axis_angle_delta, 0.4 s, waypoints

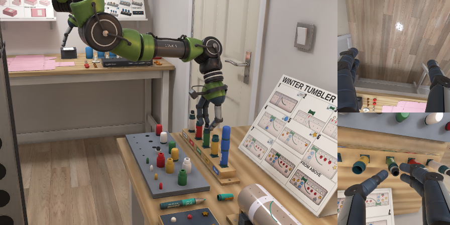R 538 -217 105, -2 19 -98, -13 97 19, 22, tips 0 -19 145, 12 19 146, -12 19 146. L 253 741 238, 0 0 -100, -100 0 0, 126, tips 0 75 145, 12 -74 147, -12 -74 147. Base. Camera 22 -1178 519, 34 88 -33, 93 -36 2

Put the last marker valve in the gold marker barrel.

right position: -1.8 0.4 2.5; rotation: -0.03 -0.01 1.00 3.1; gripper: 2.2; thumb: 0.0 0.0 0.0; index: 0.0 0.1 0.0; middle: 0.0 0.0 0.0
left position: 0.0 0.0 0.0; rotation: 1.00 -0.02 -0.02 0.1
base: 0.0 0.0 0.0
